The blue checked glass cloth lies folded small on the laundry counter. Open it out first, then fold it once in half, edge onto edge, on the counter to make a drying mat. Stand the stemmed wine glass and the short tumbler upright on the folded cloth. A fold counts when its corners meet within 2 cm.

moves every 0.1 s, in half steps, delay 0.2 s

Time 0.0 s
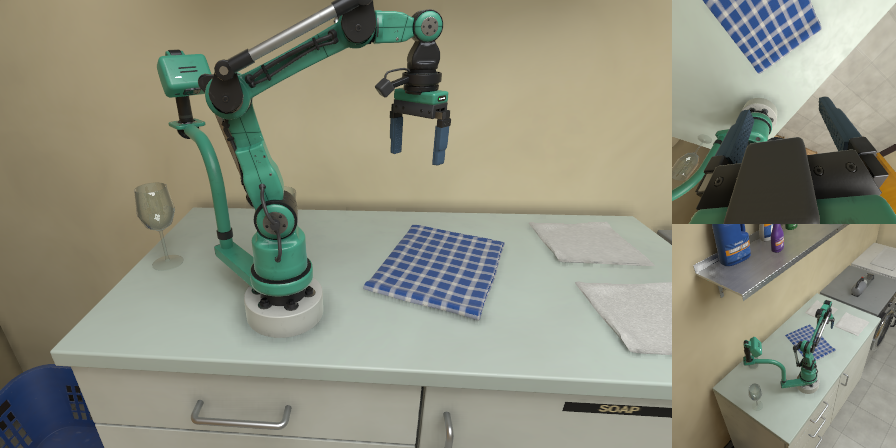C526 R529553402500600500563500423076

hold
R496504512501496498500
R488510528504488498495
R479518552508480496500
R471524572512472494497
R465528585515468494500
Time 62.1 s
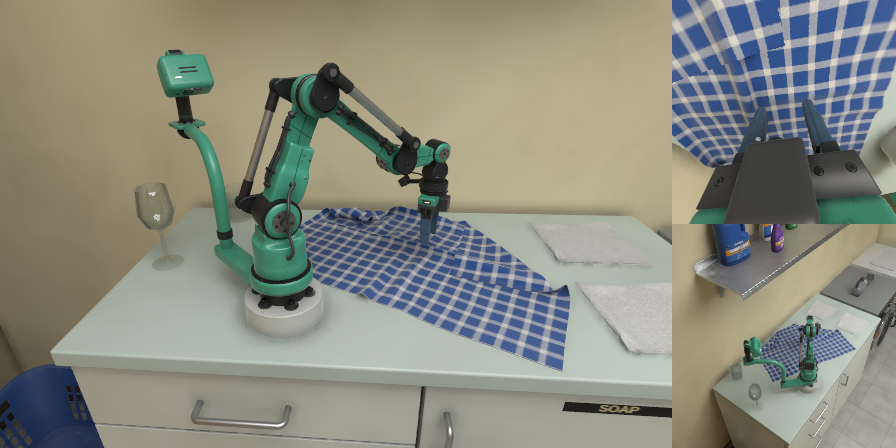C526 R551608434500600500448500415040

R557504479
R530504491498504499500
R511502496498502499497
hold
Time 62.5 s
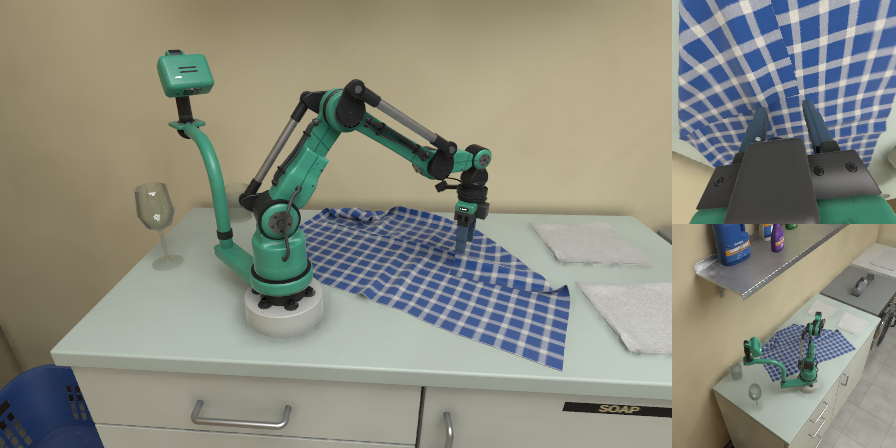C526 R565609428500600500443500418040

hold
hold
hold
hold
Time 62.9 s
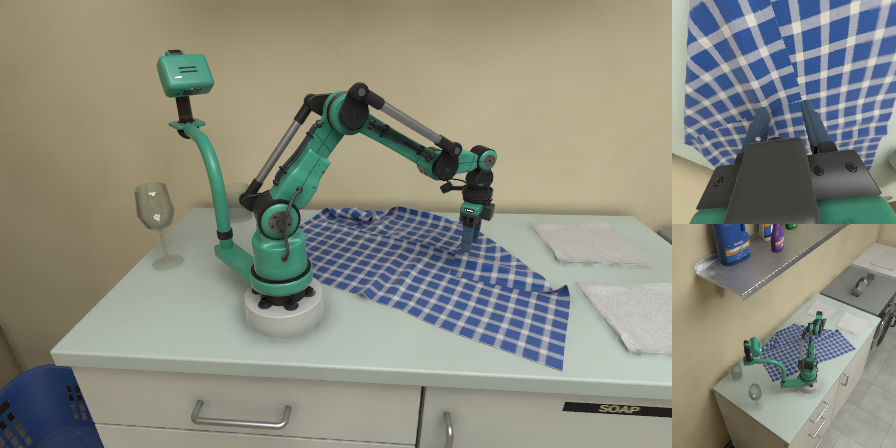C526 R565609428500600499442500418037

R498516496500494500500
R497532490499488502493
R497546485499484502500
R495552483499482502500
R497552488497488500500
R499540494497494500500
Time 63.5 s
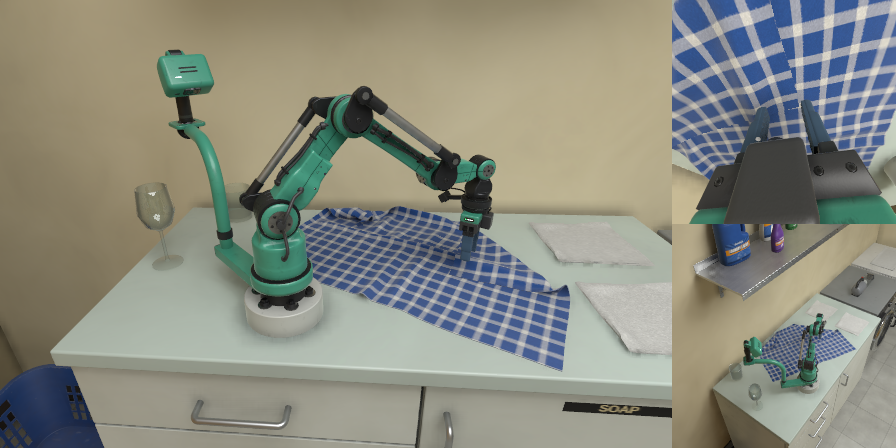C526 R565616426500600499450499413037

R500528497
R500518500
R500508500
hold
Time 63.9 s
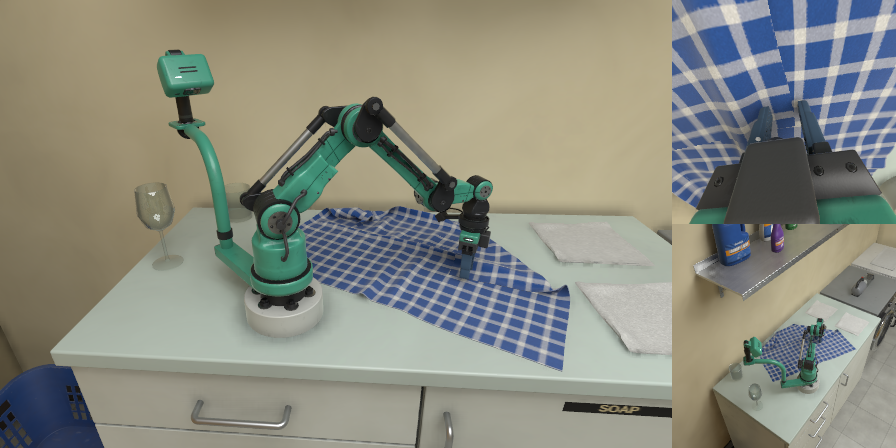C526 R564624424499600498454498411030

hold
R502500501500500500492
R500500503500500500485
R502500504
R503502505500500500484
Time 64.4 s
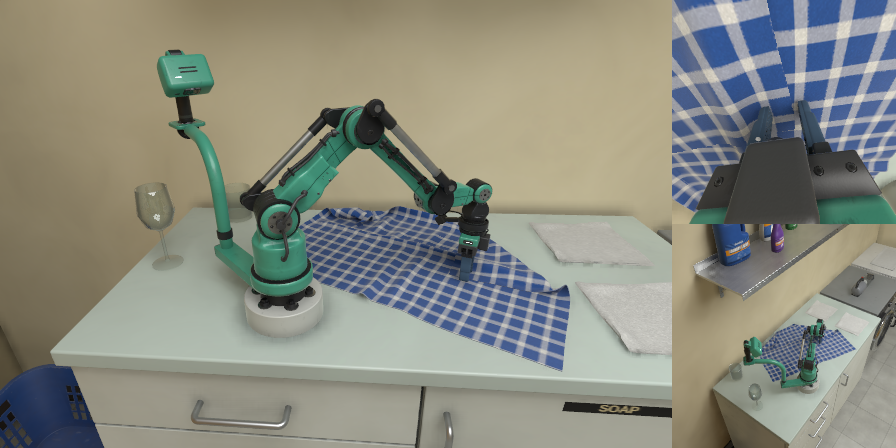C526 R565625425499600498454498411030

R503502505
R502500507500500500495
R504498508
R504498508
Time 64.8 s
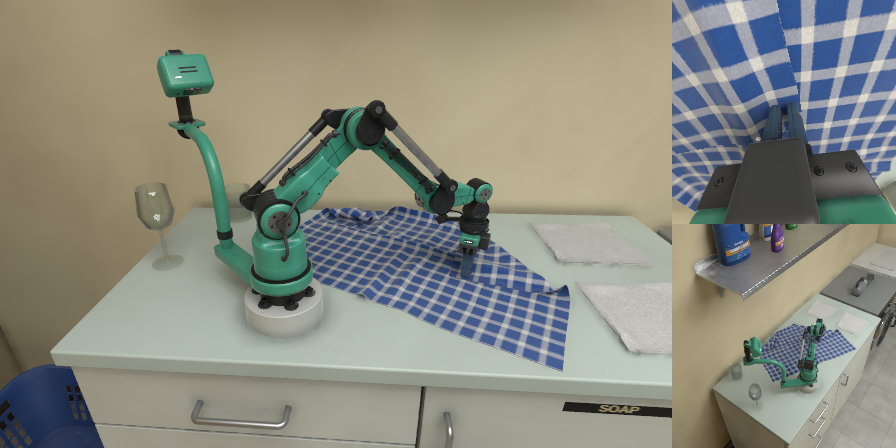C526 R565625426499600498454498411000

R504498508
hold
R502500504
R502500501
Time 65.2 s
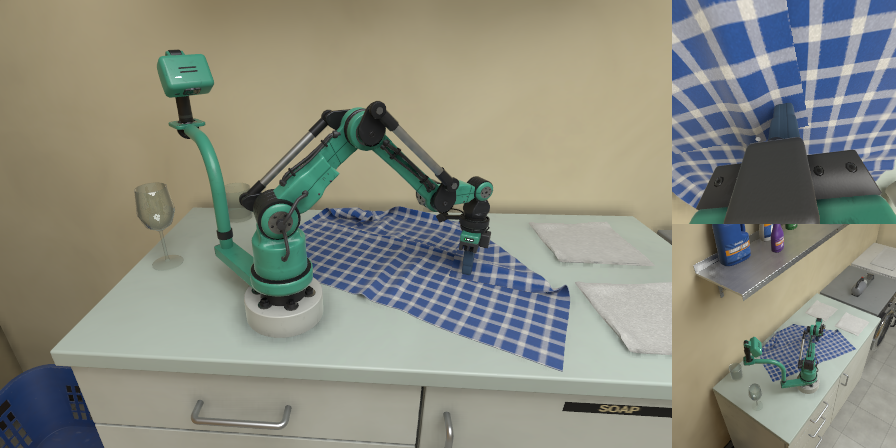C526 R566624427499600498454498411000

hold
hold
R498492499500500500512
R497486495500500500528
R494490488
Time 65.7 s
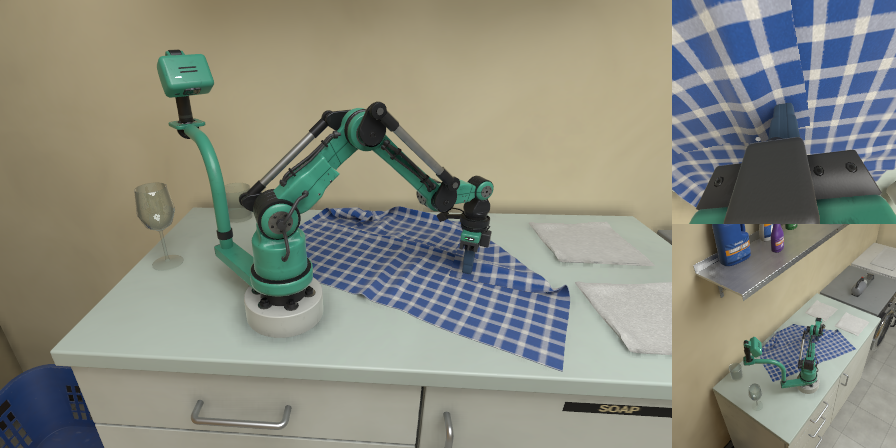C526 R566624427499600498454498411000

R492498484503500500530
R493504487
R496508492
R500512497
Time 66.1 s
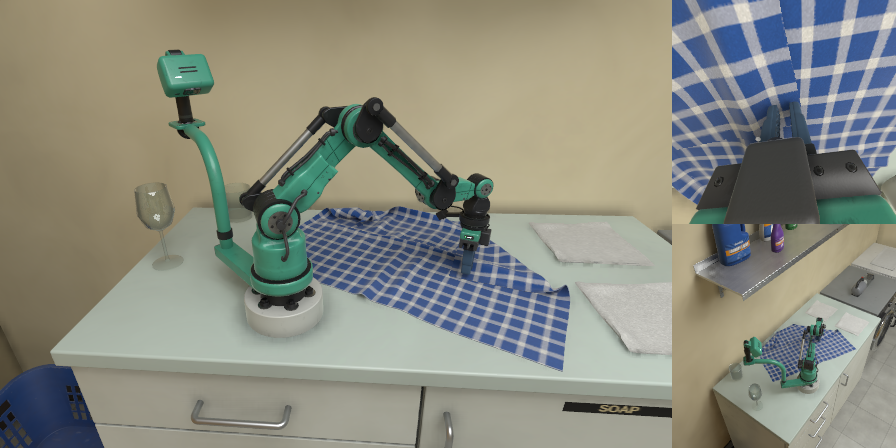C526 R565623425500600499454499411030

R500512500
hold
R500502500
hold
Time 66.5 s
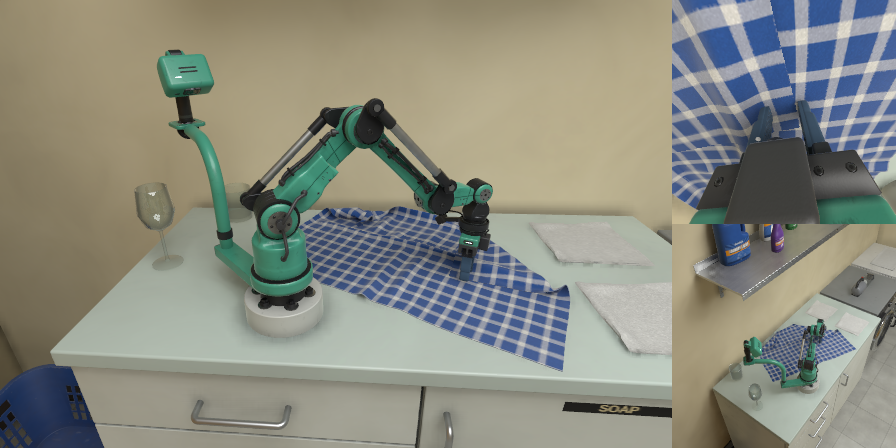C526 R564625424500600499454499411030

hold
R500502503500500500490
R500502503500500500490
R502502504500500500490
R503502505
R503500505500500500490
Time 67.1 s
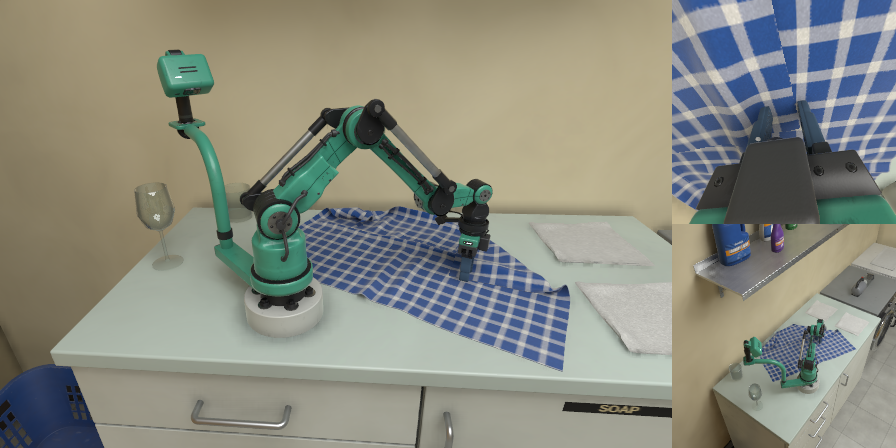C526 R565625425500600499454499411021

R504500508500500500490
R504500508500500500495
R504500508500500500495
R503498505
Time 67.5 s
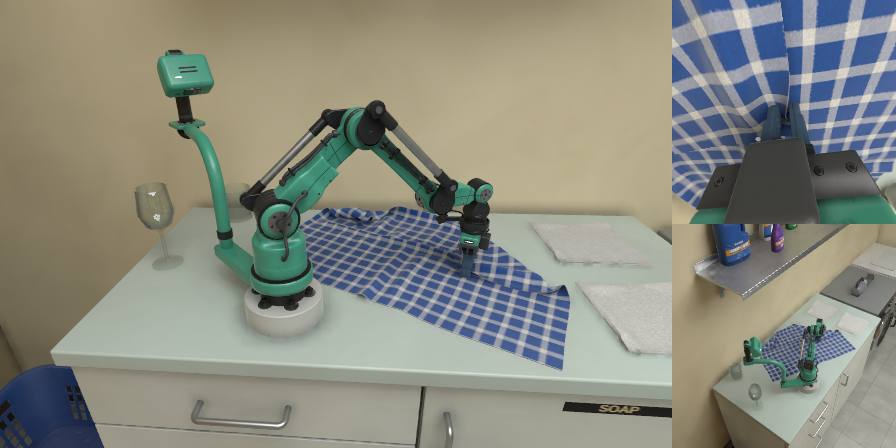C526 R565625426500600499454499411003

R503498505
hold
hold
hold
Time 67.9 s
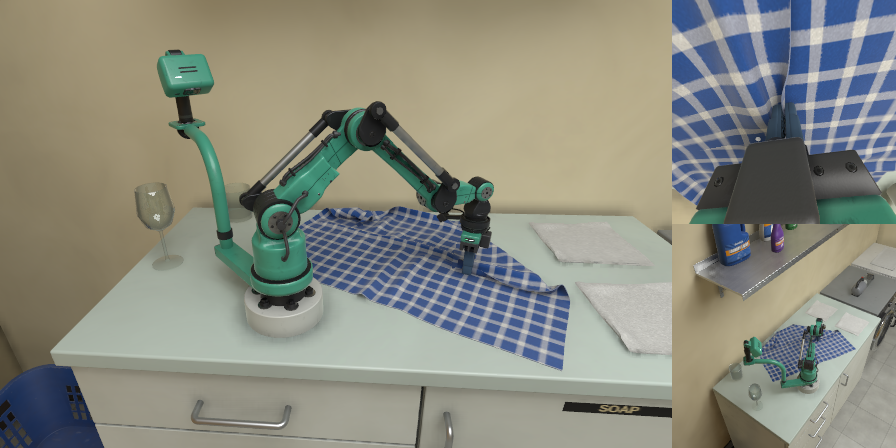C526 R566624427500600499454499411002

R505486504
R511470506
R513464506
R512468504
R508480503
